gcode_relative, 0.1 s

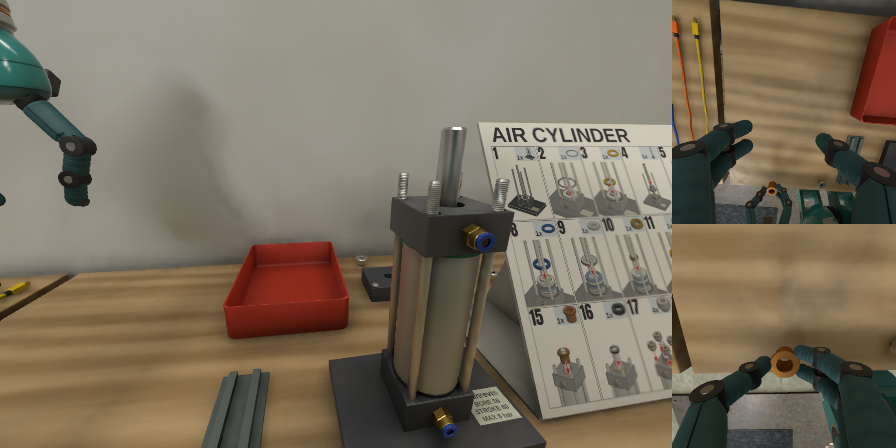R 263 281 48, 0 0 -100, 2 -100 0, 23, tips 0 -21 145, 12 19 146, -12 20 147. L 509 262 192, 1 0 -100, 2 -100 0, 68, tips 0 43 145, 12 -42 146, -12 -42 146. Base. Head -9 17. Camera 200 -14 241, 94 -14 -30, -15 -99 0

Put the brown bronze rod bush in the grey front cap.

T1 G91 G1 X1.6 Y-6.6 Z7.4 A0.0 B0.0 C0.0 S8.4
T2 G91 G1 X0.0 Y0.0 Z0.0 A0.0 B0.0 C0.0 S68.2
